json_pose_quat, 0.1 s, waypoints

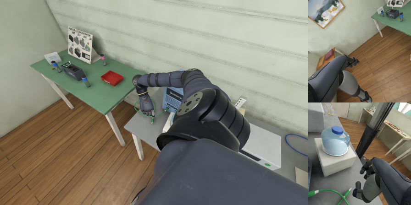R 343 -453 140, -17 -17 -97, -69 72 0, 13, tips 18 27 106, 17 66 107, 6 43 74, -10 40 66, -22 39 59. L 430 218 522, 0 0 -100, -100 0 0, 96, tips 15 12 123, 21 -106 124, 4 -106 125, -13 -107 122, -28 -104 102. Base. Head -58 50. Camera 91 -65 789, 34 -55 -77, -85 -53 0
{"right": {"position": [0.343, -0.453, 0.140], "rotation": [0.113, 0.369, -0.921, 0.046], "gripper": 0.013, "thumb": [0.018, 0.027, 0.106], "index": [0.017, 0.066, 0.107], "middle": [0.006, 0.043, 0.074], "ring": [-0.010, 0.040, 0.066], "little": [-0.022, 0.039, 0.059]}, "left": {"position": [0.430, 0.218, 0.522], "rotation": [0.000, 0.707, -0.707, 0.000], "gripper": 0.096, "thumb": [0.015, 0.012, 0.123], "index": [0.021, -0.106, 0.124], "middle": [0.004, -0.106, 0.125], "ring": [-0.013, -0.107, 0.122], "little": [-0.028, -0.104, 0.102]}, "base": [0.000, 0.000, 0.000], "head": [-1.011, 0.872]}

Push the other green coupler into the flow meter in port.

{"right": {"position": [0.345, -0.441, 0.132], "rotation": [0.110, 0.261, -0.959, 0.032], "gripper": 0.012, "thumb": [0.018, 0.027, 0.107], "middle": [0.006, 0.044, 0.074], "ring": [-0.010, 0.041, 0.066], "little": [-0.021, 0.039, 0.060]}, "left": {"position": [0.430, 0.219, 0.523]}, "head": [-1.008, 0.871]}
